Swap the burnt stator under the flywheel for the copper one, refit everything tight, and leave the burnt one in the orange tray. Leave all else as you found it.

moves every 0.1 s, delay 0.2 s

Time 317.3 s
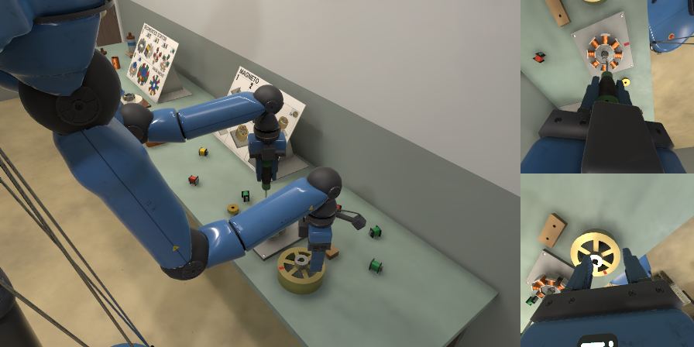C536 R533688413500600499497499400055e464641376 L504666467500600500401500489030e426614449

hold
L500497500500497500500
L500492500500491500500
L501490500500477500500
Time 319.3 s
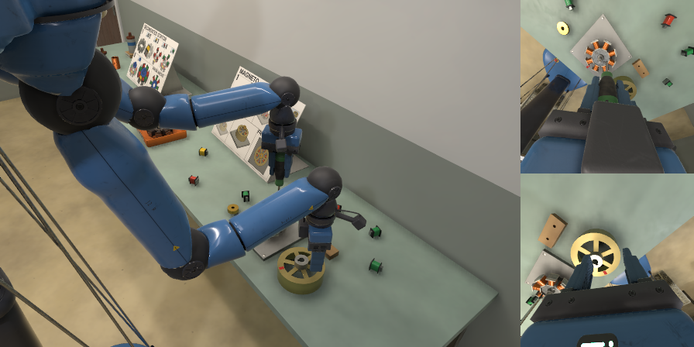C536 R533688413500600499497499400055e464641376 L512659462499600499599500484030e435603448

L494500498500447500500
L495500500500461500500
L498500500500483500500
L500499500
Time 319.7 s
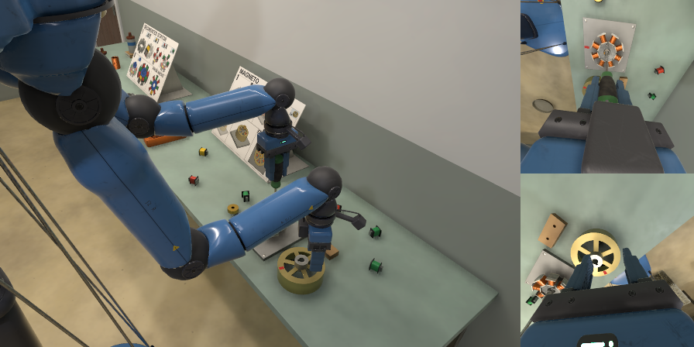C536 R533688413500600499497499400055e464641376 L510659460500600499581500558030e432607447

hold
hold
L500499500500501500500
L500501500500507500500
L500503500500516500500
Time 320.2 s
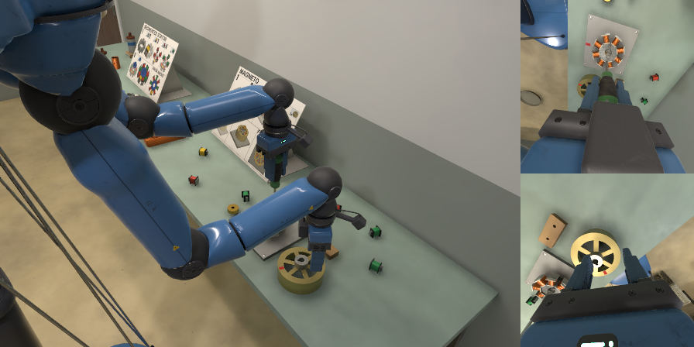C536 R533688413500600499497499400055e464641376 L510659461500600499577500564030e431608447

L500505499501529500500
L500507499501539500500
L500508499500538500500
L500507499500531500500
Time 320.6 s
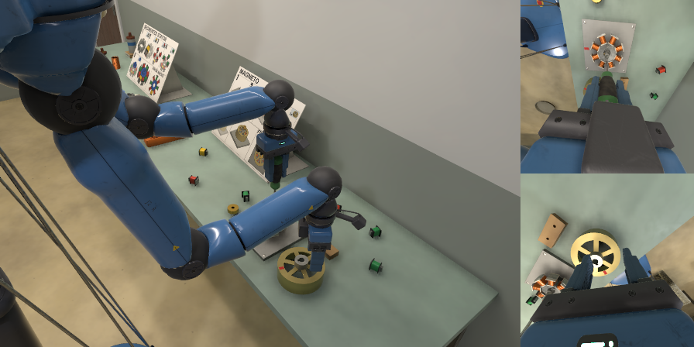C536 R533688413500600499497499400055e464641376 L510660461500600500590500543030e431608446

L500505499500519500500
L500505500500508500500
L500505500
L500504500
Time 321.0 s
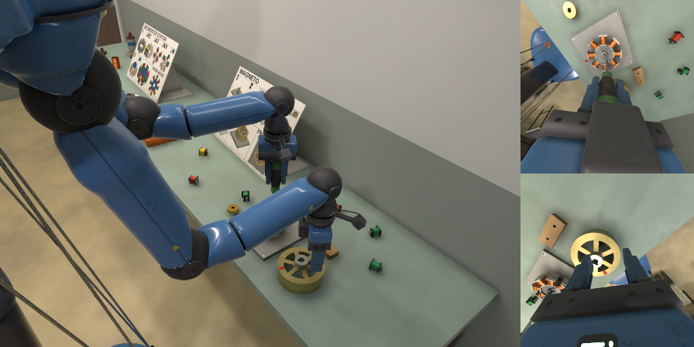C536 R533688413500600499497499400055e464641376 L510664460500600500600500498030e431608446

L499504500
hold
L499504500500500500500
hold
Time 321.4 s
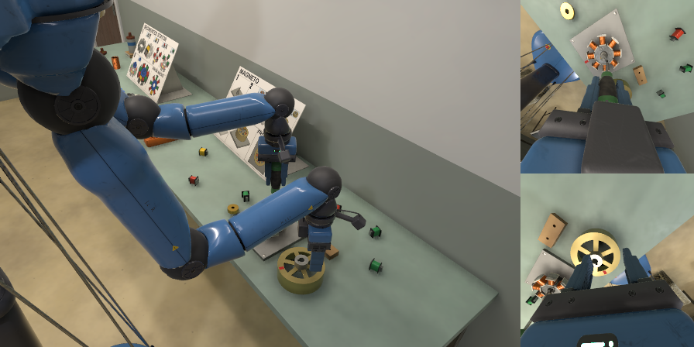C536 R533688413500600499497499400055e464641376 L510665460500600500600500496030e431608446

L500504500500503500500
L500504500500521500500
L500504500500540500500
L500503499500549500500
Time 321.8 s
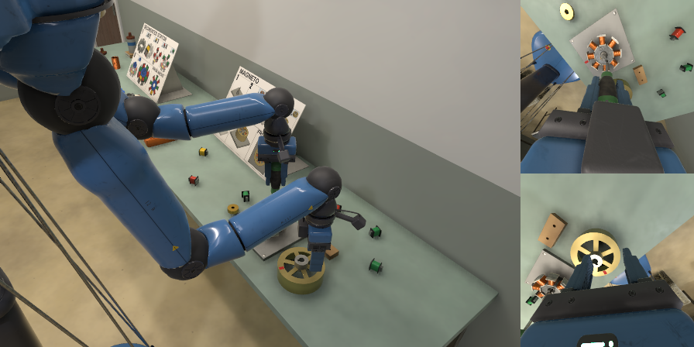C536 R533688413500600499497499400055e464641376 L510665460500600500600500494030e431608446

L500503499500550500500
L500503499501550500500
L500503499501551500500
L500503499500551500500
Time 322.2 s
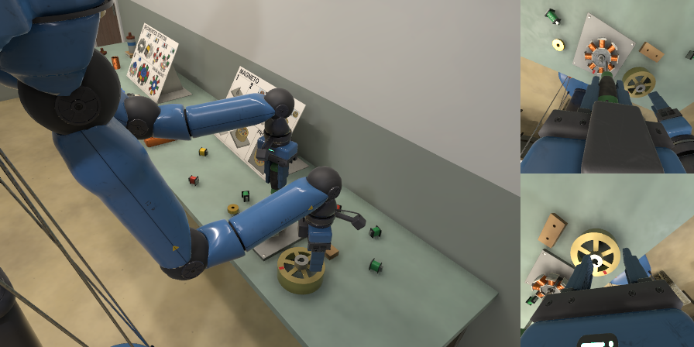C536 R533688413500600499497499400055e464641376 L510665460500600500574500433030e431608446

L499503499500551500500
L499503499500550500500
L499503499500550500500
L499503499500551500500
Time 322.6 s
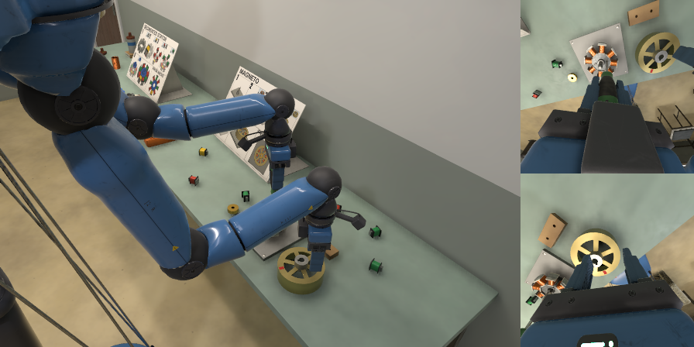C536 R533688413500600499497499400055e464641376 L510665459500600500506500400030e431608446

L498503500500551500500
L498503500500550500500
L498503500500550500500
L498503500501551500500
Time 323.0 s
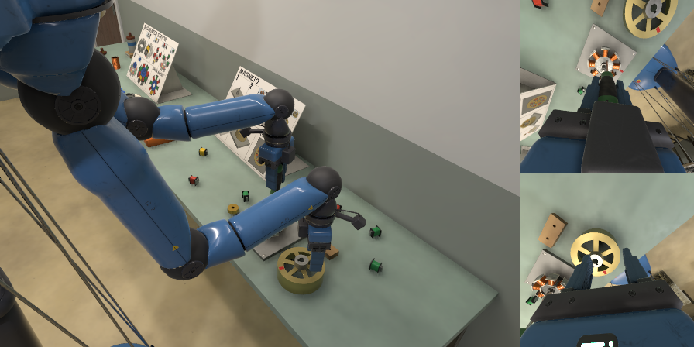C536 R533688413500600499497499400055e464641376 L510665459500600500435500424030e431609446

L498503500501551500500
L499503501500551500500
L499503501500550500500
L499503501500550500500
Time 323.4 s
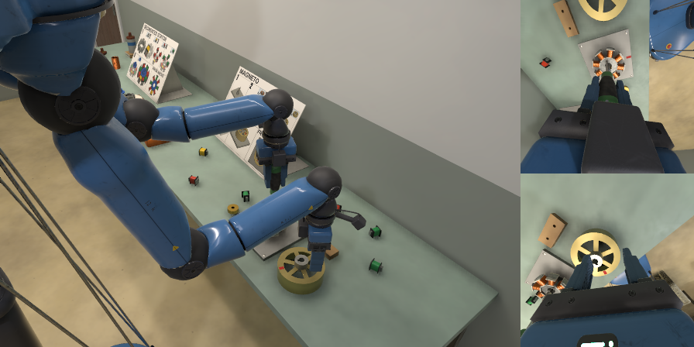C536 R533688413500600499497499400055e464641376 L509665459500600500400500491030e431609446

L499503501500551500500
L499503501500551500500
L499502501500545500500
L499499501500521500500
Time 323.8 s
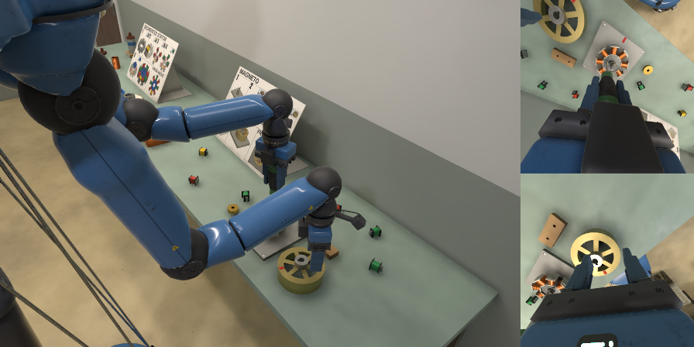C536 R533688413500600499497499400055e464641376 L509665459500600500422500563030e430609446

L500495500500494500500
L500494499500471500500
L500496499500456500500
L500499498500450500500
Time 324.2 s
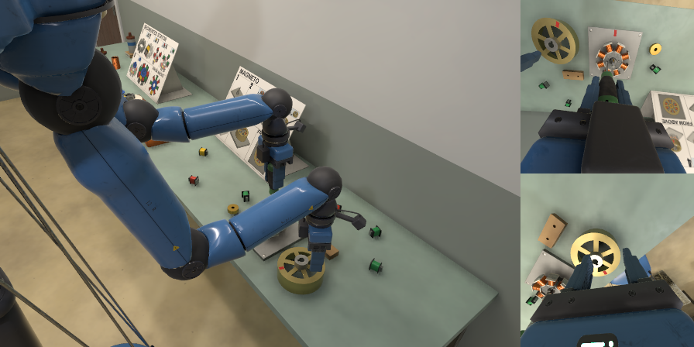C536 R533688413500600499497499400055e464641376 L509664460500600500447500584030e430610446

L500499498500450500500
L500499499500450500500
L501500500500449500500
L501500500500450500500
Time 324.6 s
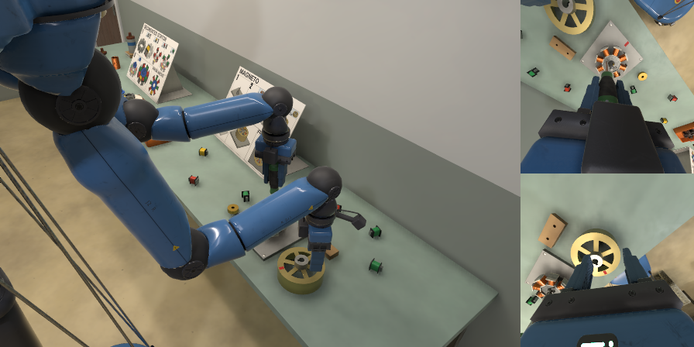C536 R533688413500600499497499400055e464641376 L509663459500600500404500529030e430610446

L501499500500450500500
L501499500500449500500
L500500500500450500500
L500500500500450500500
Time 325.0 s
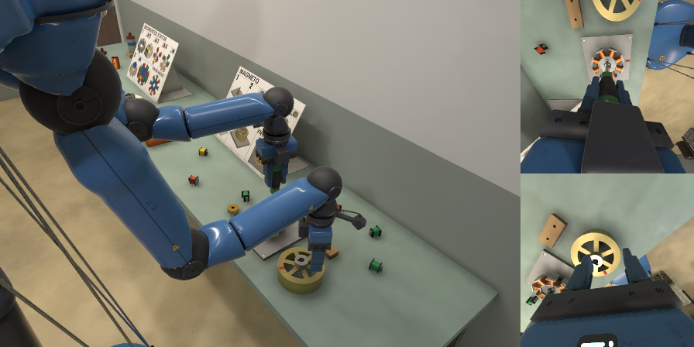C536 R533688413500600499497499400055e464641376 L510664459500600500411500454030e431609446

L501499500500449500500
L501499501500449500500
L501500501500450500500
L500499501500450499500
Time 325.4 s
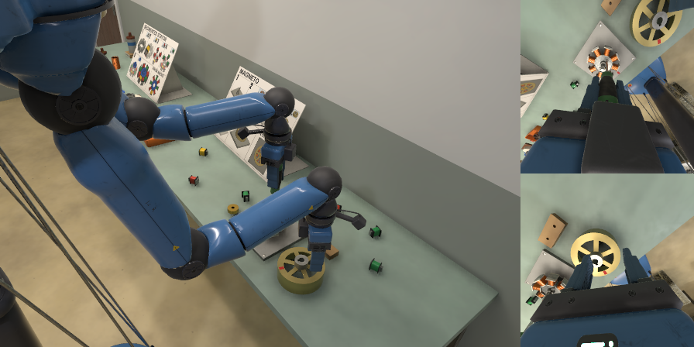C536 R533688413500600499497499400055e464641376 L510664459500600501469500405030e431608446

L500498501500449499500
L500499501500449500500
L500500501499450500500
L499500501500450500500
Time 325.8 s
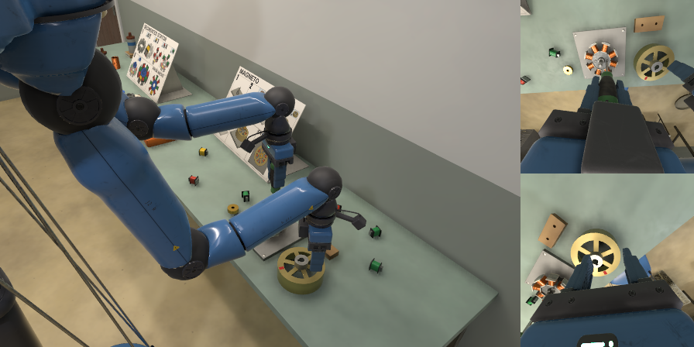C536 R533688413500600499497499400055e464641376 L510663460500600500544500410030e431608446

L499499501500449500500
L499499500500450500500
L499500500500450500500
L499500500500450500500
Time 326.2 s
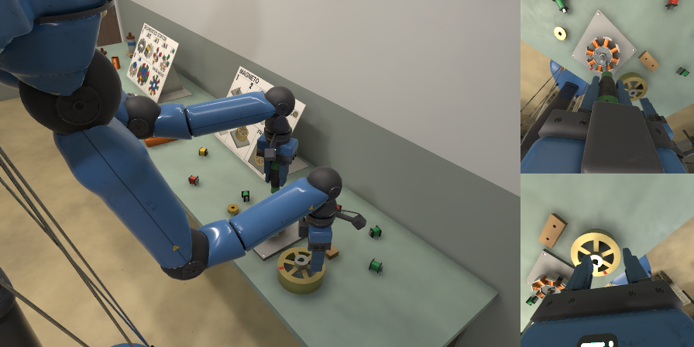C536 R533688413500600499497499400055e464641376 L510664460500600500594500467030e432608446

L498500500500451499500
L498503500500463499500
L499507500500477500500
L500505500500489500500
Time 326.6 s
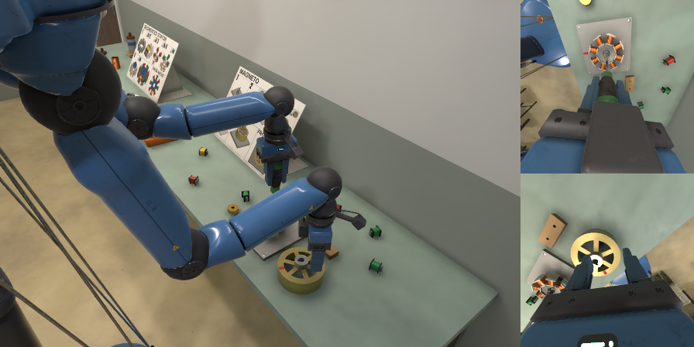C536 R533688413500600499497499400055e464641376 L510664460500600500591500541030e431609446

L499502500500496500500
hold
hold
L500503500500524500500
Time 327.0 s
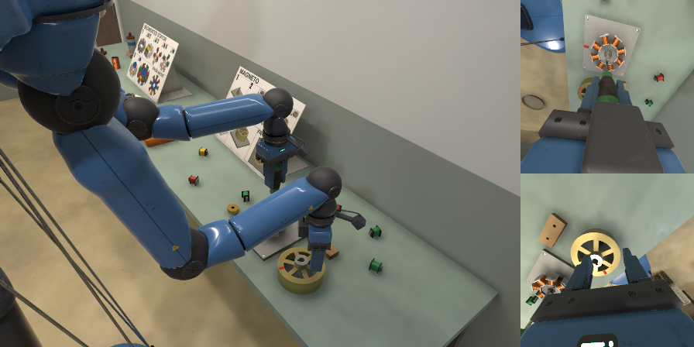C536 R533688413500600499497499400055e464641376 L509665460500600500580500560030e431609446

L501503500500546500500
L501503499500553500500
L501503499501555500500
L501503499500555500500
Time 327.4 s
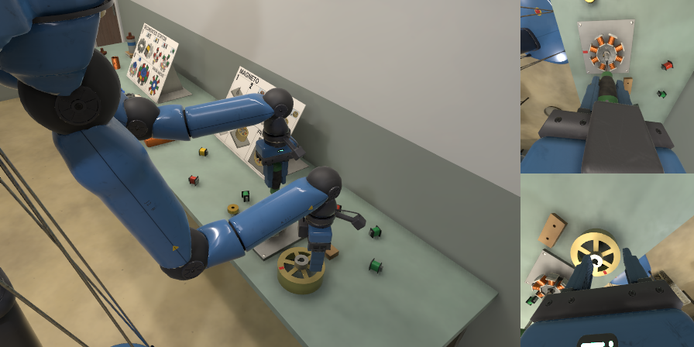C536 R533688413500600499497499400055e464641376 L510665460500600500595500531030e431608446

L500503499500555500500
L500503499500555500500
L500503499500555500500
L500504499500555500500
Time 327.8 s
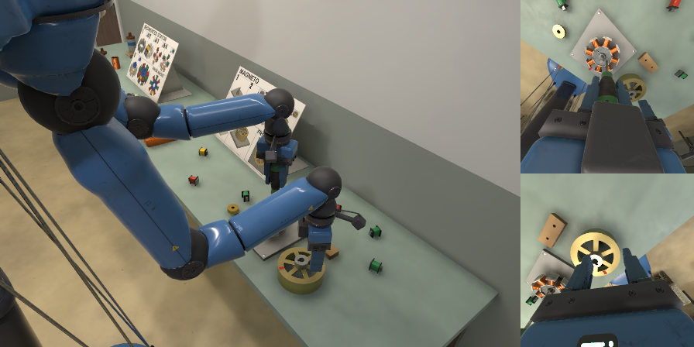C536 R533688413500600499497499400055e464641376 L510665460500600500587500451030e431608446

L500504499500555500500
L499504499501555500500
L499504499501555500500
L499504499500555500500
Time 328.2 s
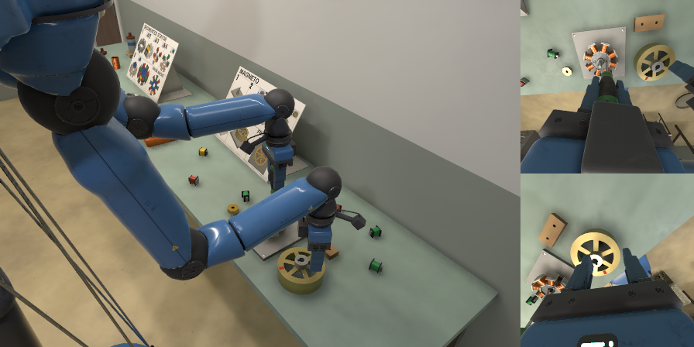C536 R533688413500600499497499400055e464641376 L510665459500600500524500403030e432608446

L499503500500555500500
L498503500500555500500
L498503500500555500500
L499504500500555500500
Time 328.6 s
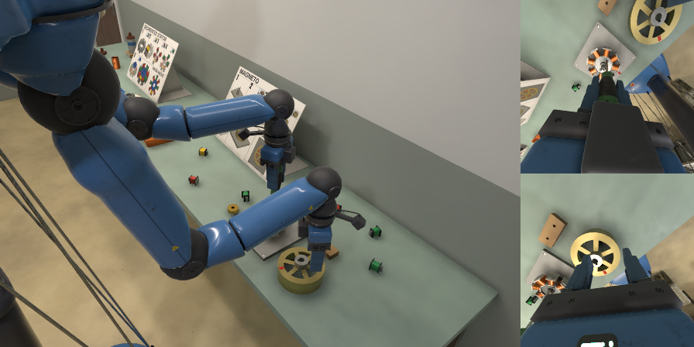C536 R533688413500600499497499400055e464641376 L510665459500600500445500416030e431608446

L499504500500555500500
L498504500500554500500
L498504501500555500500
L499504501500555500500
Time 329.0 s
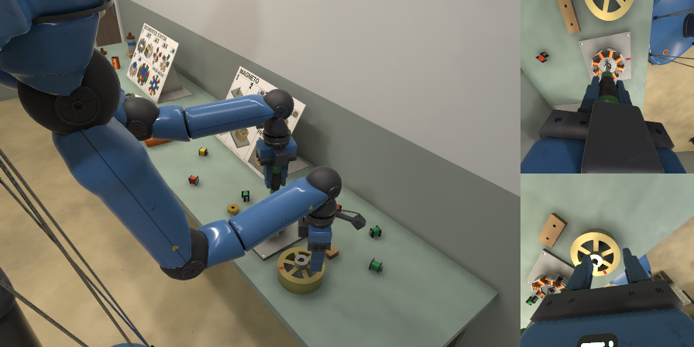C536 R533688413500600499497499400055e464641376 L510665459500600500401500483030e431609446

L499504501500555500500
L499504501500555500500
L499503501500550500500
L499499501500524500500
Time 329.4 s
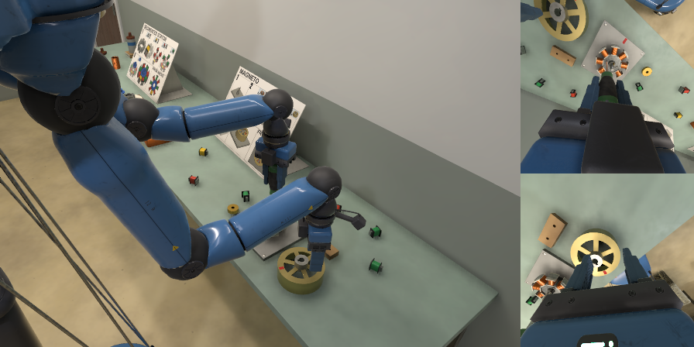C536 R533688413500600499497499400055e464641376 L509665459500600500420500560030e431609446

L499495500500495500500
L500495500500472500500
L500497499500457500500
L500498498500450500500
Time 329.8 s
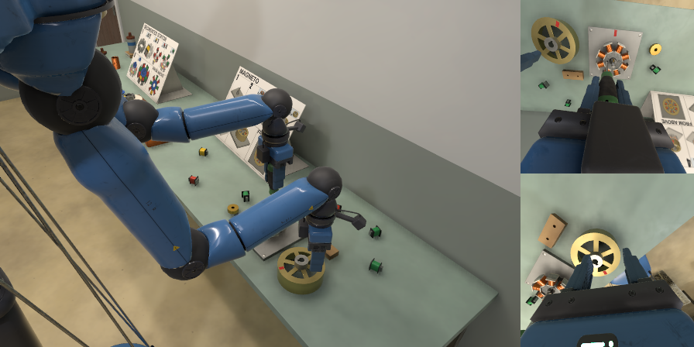C536 R533688413500600499497499400055e464641376 L509664460500600500446500584030e430610446

L500499498500449500500
L500500499500450500500
L501500499500450500500
L501500500500449500500
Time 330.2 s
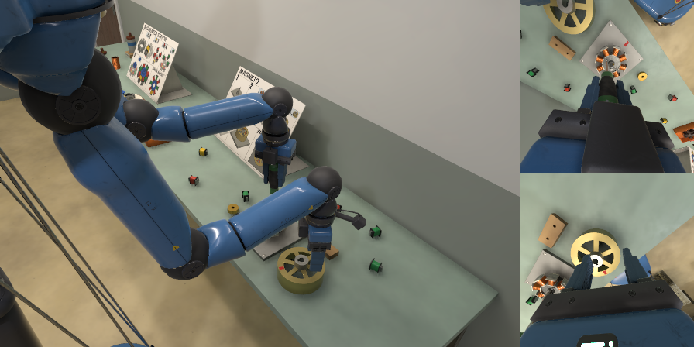C536 R533688413500600499497499400055e464641376 L509664459500600500404500528030e430610446

L501499500500449500500
L500499500500450500500
L501499500500450500500
L501500500500450500500
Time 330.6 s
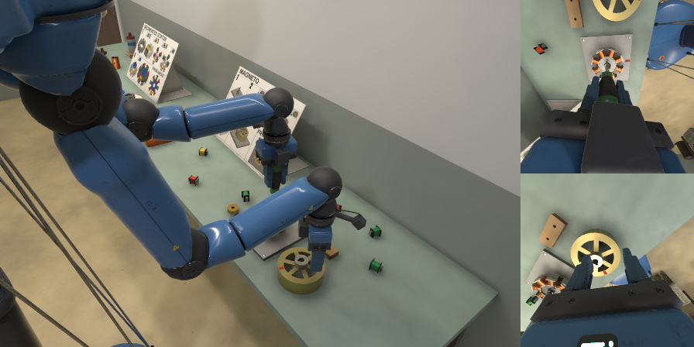C536 R533688413500600499497499400055e464641376 L510664459500600500411500453030e431609446

L501500501500449500500
L501500501500449500500
L501499501500450499500
L500499501500450499500
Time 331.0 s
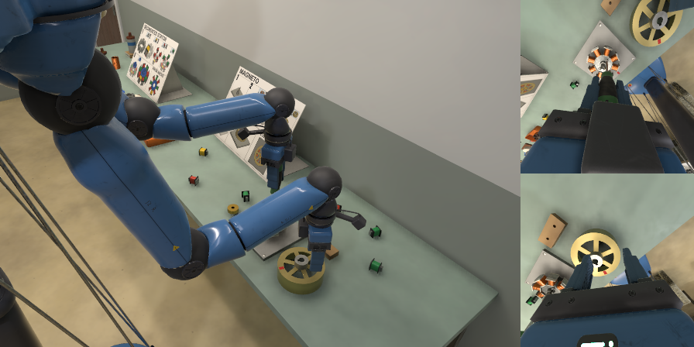C536 R533688413500600499497499400055e464641376 L510664459500600500469500405030e431608446

L499499501500449500500
L499499501500449500500
L500499501500450500500
L500500501500450500500
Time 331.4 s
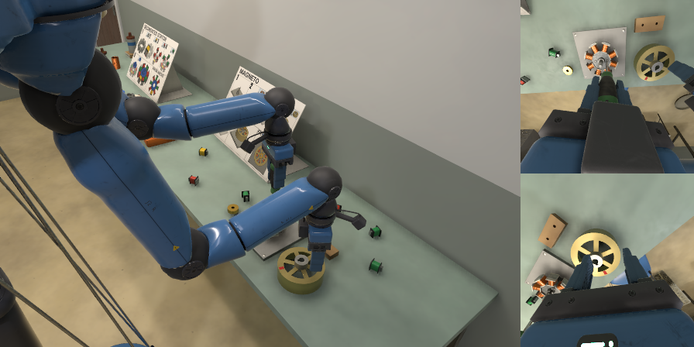C536 R533688413500600499497499400055e464641376 L510664460500600500544500410030e431608446

L500499501500449500500
L499499500500449499500
L499499500500449499500
L498500500500450500500
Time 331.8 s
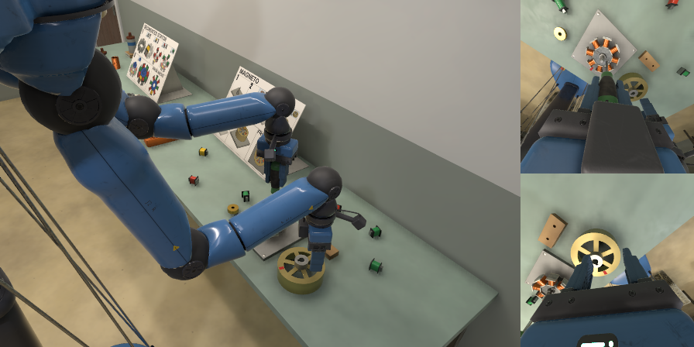C536 R533688413500600499497499400055e464641376 L510664460499600500594501467030e432608446

L498500500500452500500
L499504500500463500500
L499507500500477500500
L499505500500489500500
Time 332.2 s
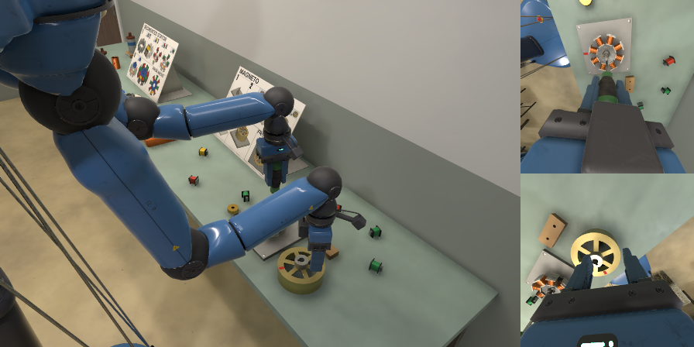C536 R533688413500600499497499400055e464641376 L510664460500600500591500541030e431609446

hold
hold
hold
L500504500500523500500
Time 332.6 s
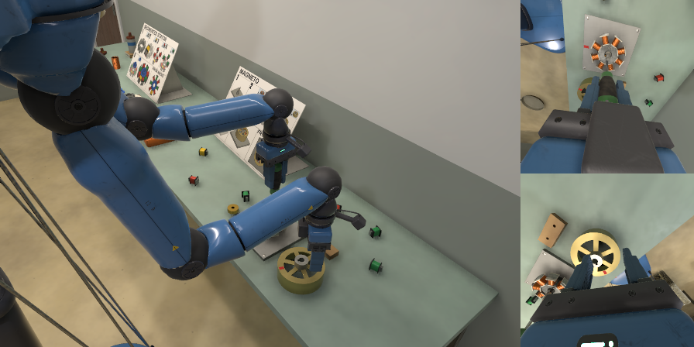C536 R533688413500600499497499400055e464641376 L509665460500600500580500560030e431609446

L500504500500546500500
L501504500500554500500
L501504500500555500500
L500504500500555500500
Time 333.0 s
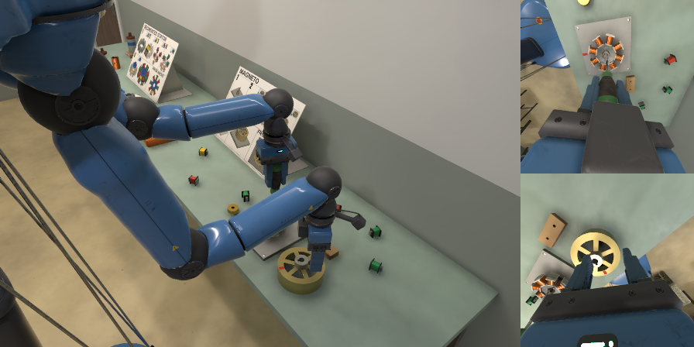C536 R533688413500600499497499400055e464641376 L510665460500600500599500511030e431608446

L500504499500554500500
L500504499501555500500
L500504499501555500500
L500504499500555500500
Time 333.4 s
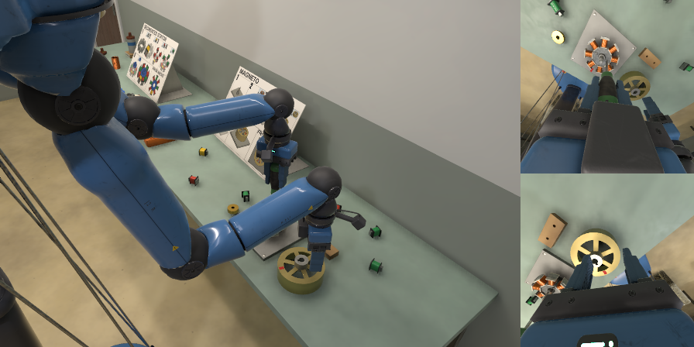C536 R533688413500600499497499400055e464641376 L510665460500600500576500435030e431608446

L500504499500555501500
L500504499501555500500
L499504499500555500500
L499504499500555500500
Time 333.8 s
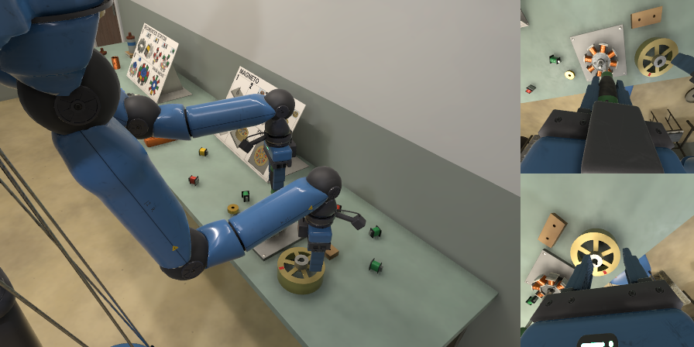C536 R533688413500600499497499400055e464641376 L510665459500600500514500401030e432608446

L498504499500555500500
L498504499500555500500
L498504500500555500500
L498504500500555500500
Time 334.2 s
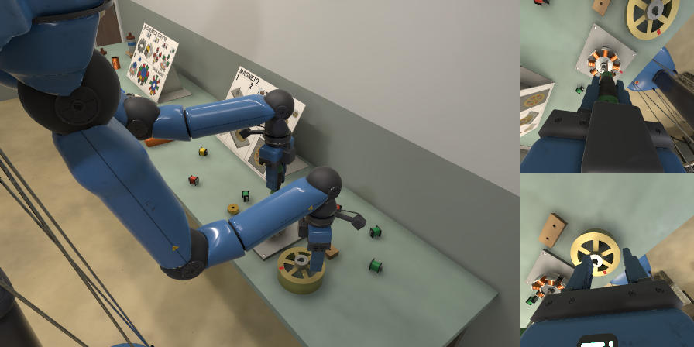C536 R533688413500600499497499400055e464641376 L510665459500600500437500422030e431608446

L498504500500554500500
L498504500500555500500
L499504501500555500500
L499504501500555500500
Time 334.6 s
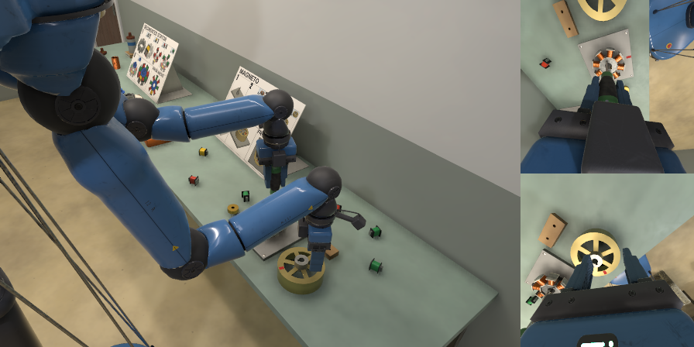C536 R533688413500600499497499400055e464641376 L509665459500600500400500492030e431609446

L499504501500555500500
L499504501500555500500
L499503501500550500500
L499500501500524500500
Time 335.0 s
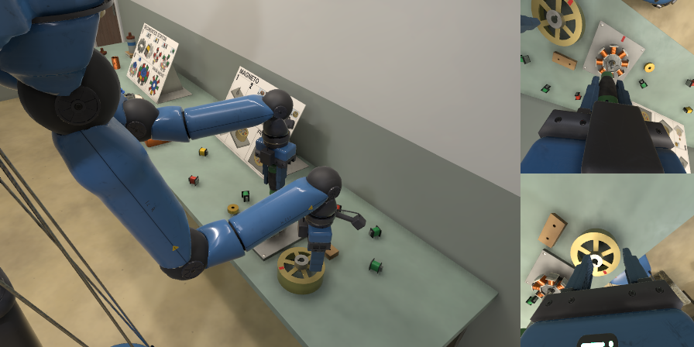C536 R533688413500600499497499400055e464641376 L509665459500600500434500575030e431609446

L500496500500495500500
L500495499500471500500
L500496499500457500500
L499499499500451500500
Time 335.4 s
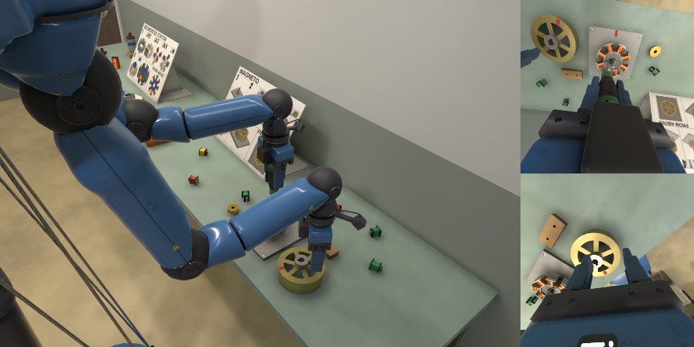C536 R533688413500600499497499400055e464641376 L509665459500600500441500581030e430610446

L500500499500450500500
L501500499500450500500
L501499499500449500500
L501499499500449500500
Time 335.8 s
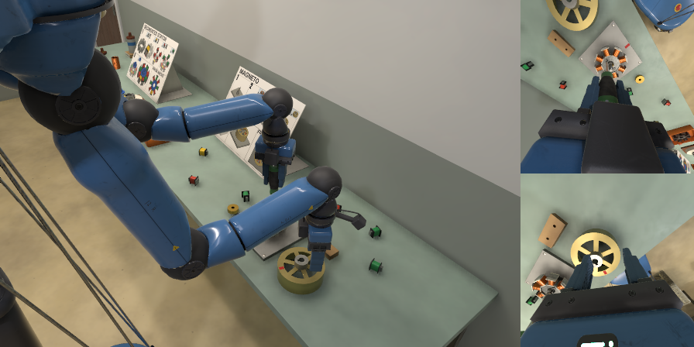C536 R533688413500600499497499400055e464641376 L509664459500600500402500520030e430610446

L501499499500450500500
L500499500500450500500
L500499500500450500500
L501500501500449500500
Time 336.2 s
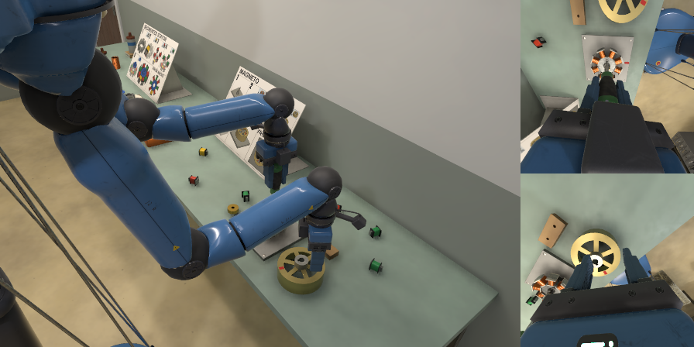C536 R533688413500600499497499400055e464641376 L510664459500600500416500446030e431609446

L501500501500449500500
L501499501500449500500
L501499501500450500500
L500499501500450499500
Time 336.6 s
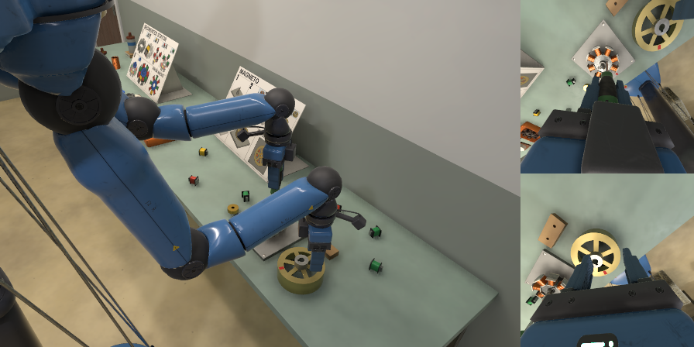C536 R533688413500600499497499400055e464641376 L510664459500600500478500402030e431608446

L500499501500449499500
L499500501500449500500
L499500501500450500500
L500499501500450500500
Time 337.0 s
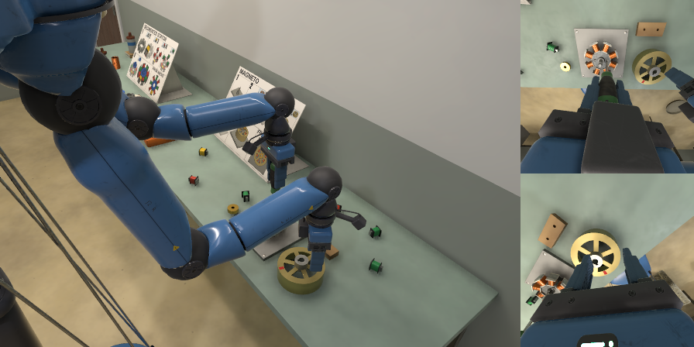C536 R533688413500600499497499400055e464641376 L510664460500600500553500415030e431608446

L500499501500449500500
L499499500500449500500
L499499500500450500500
L499499500500450499500
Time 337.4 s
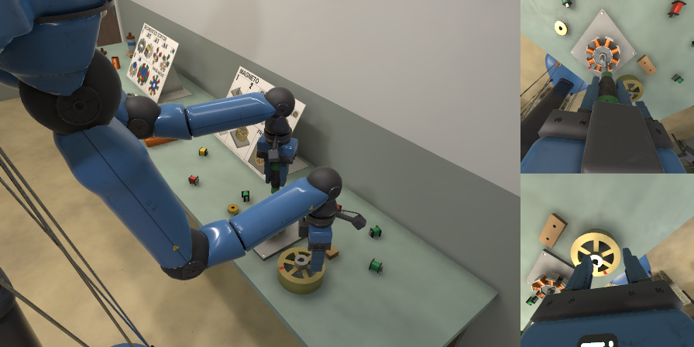C536 R533688413500600499497499400055e464641376 L510664460500600500597500476030e431608446

L499500500500452499500
L498504500500463500500
L499508500500477500500
L499506500500489500500
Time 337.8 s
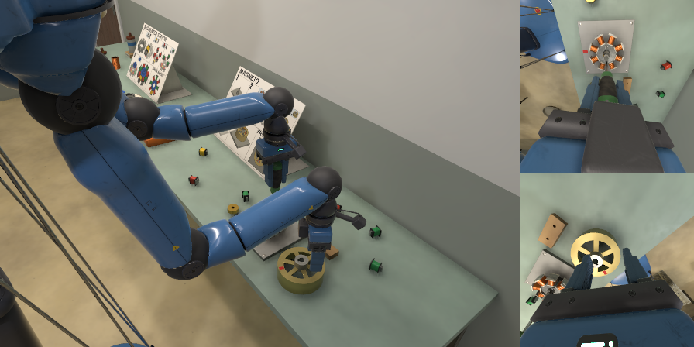C536 R533688413500600499497499400055e464641376 L510664460500600500588500547030e431609446

hold
hold
hold
L500504500500523500500
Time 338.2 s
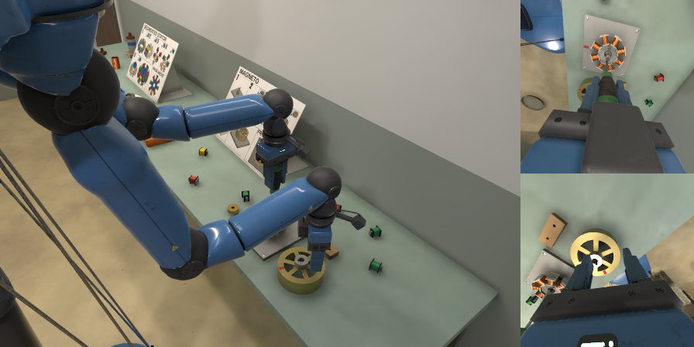C536 R533688413500600499497499400055e464641376 L509665460500600500580500560030e431609446

L501504500500546500500
L501504500500554500500
L501504499500554500500
L500504499500554500500
